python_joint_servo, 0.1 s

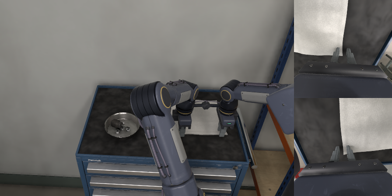R joints -29 45 6 84 -25 63 -47, 477 29 25, 3 0 -100, 100 6 3, 22. L joints 6 27 17 100 -33 60 -59, 468 198 25, 3 0 -100, -100 -7 -3, 22. Torso joints 529. Camera -370 301 891, 77 4 -64, 6 -100 1
right.servo_j([-0.506, 0.793, 0.099, 1.459, -0.430, 1.102, -0.819])
right.gripper.move(0.022)
left.servo_j([0.107, 0.473, 0.300, 1.744, -0.571, 1.047, -1.029])
left.gripper.move(0.022)
torso.move(0.529)

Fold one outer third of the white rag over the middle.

right.servo_j([-0.503, 0.798, 0.098, 1.459, -0.432, 1.097, -0.820])
left.servo_j([0.107, 0.478, 0.298, 1.747, -0.574, 1.040, -1.026])
